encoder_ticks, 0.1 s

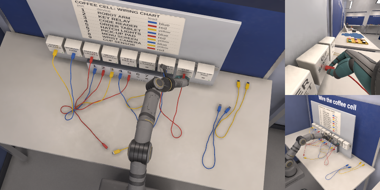R joints -7 43 -8 64 128 -50 -40, 697 -99 191, 69 -6 -72, -9 -100 0, 0, tips 11 32 104, 13 50 105, 6 38 53. Torso joints 507. Base. Camera -37 -53 1755, 36 8 -93, 20 -98 0
1974,2543,1961,2773,3503,1482,1596,0,11,32,104,13,50,105,6,38,53,507,0,0,2048

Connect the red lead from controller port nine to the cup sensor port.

1972,2537,1960,2784,3499,1488,1602,0,11,30,104,13,51,105,6,38,53,507,0,0,2048
